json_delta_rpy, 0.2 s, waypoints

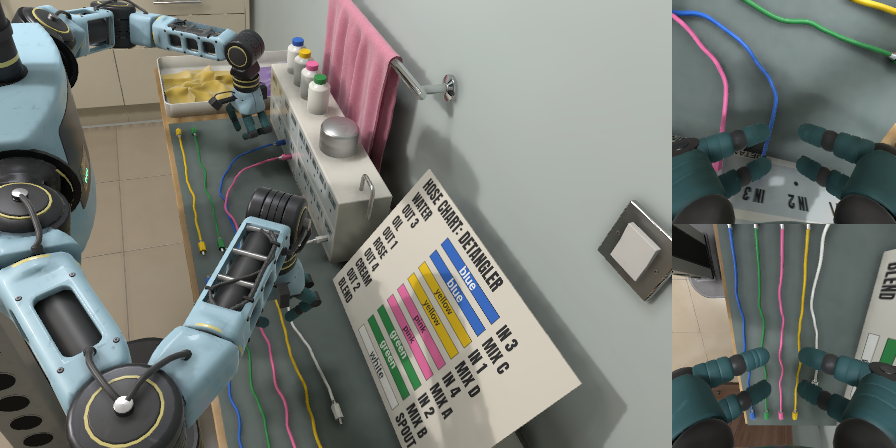R 362 -261 907, 0 0 -100, 100 0 0, 24, tips 19 -20 109, 19 20 109, -19 20 109, -19 -20 109. L 452 300 858, 3 1 -100, -26 97 0, 23, tips 19 19 109, 19 -20 109, -19 -20 109, -19 20 109. Base. Camera 224 -723 1590, 31 65 -69, 93 -34 10

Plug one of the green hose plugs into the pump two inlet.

{"right": {"position": {"x": 0.0, "y": -0.1, "z": -0.1}, "thumb": {"thumb_x": 0.0, "thumb_y": -0.4, "thumb_z": 0.0}, "index": {"index_x": 0.0, "index_y": 0.6, "index_z": -0.5}, "middle": {"middle_x": 0.0, "middle_y": 0.4, "middle_z": -0.1}, "ring": {"ring_x": 0.0, "ring_y": -0.6, "ring_z": -0.8}}, "left": {"position": {"x": -19.4, "y": 10.1, "z": -0.7}, "rotation": {"roll": -0.5, "pitch": 1.1, "yaw": 9.3}, "grip": 0.20, "thumb": {"thumb_x": 0.0, "thumb_y": 0.2, "thumb_z": -0.2}, "index": {"index_x": 0.0, "index_y": -0.1, "index_z": -0.1}, "middle": {"middle_x": 0.0, "middle_y": -0.6, "middle_z": 0.0}, "ring": {"ring_x": 0.0, "ring_y": 0.3, "ring_z": -0.4}}, "base": {"forward": 0.2, "left": 0.0, "turn_left": 0.0}}
